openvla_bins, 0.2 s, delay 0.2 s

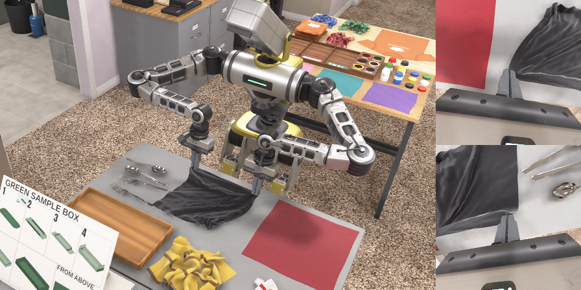R -84 74 1650, -13 87 48, -86 -34 39, 2. L 132 160 1553, -14 86 49, -86 -36 37, 2. Base. Camera 1952, 5 -80 -59

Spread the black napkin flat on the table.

134 130 143 134 130 125 0 134 131 144 134 131 125 0 128 128 128
